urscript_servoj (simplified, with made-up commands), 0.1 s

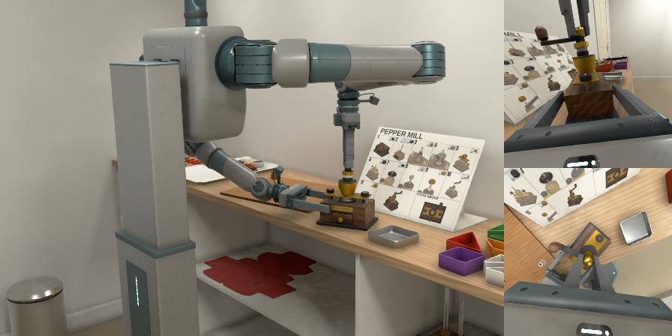R joints 89 34 -101 117 83 -80 119, 516 -126 198, 0 0 -100, -58 -82 0, 24. L joints 37 33 -93 98 72 20 149, 494 -79 60, 40 -91 -9, -91 -41 0, 118. Torso joints 881. Base. Camera -842 -1400 607, 59 78 -22, 79 -61 -3
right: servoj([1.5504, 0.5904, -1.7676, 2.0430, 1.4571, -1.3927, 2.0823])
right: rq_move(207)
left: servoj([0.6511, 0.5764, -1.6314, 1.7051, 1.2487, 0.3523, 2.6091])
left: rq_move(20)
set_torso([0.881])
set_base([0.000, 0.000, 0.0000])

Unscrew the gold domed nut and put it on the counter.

right: servoj([1.5508, 0.5903, -1.7678, 2.0437, 1.4558, -1.3932, 2.0835])
right: rq_move(235)
left: servoj([0.6480, 0.5809, -1.6282, 1.7121, 1.2517, 0.3492, 2.6042])
set_base([0.000, 0.000, -0.0003])
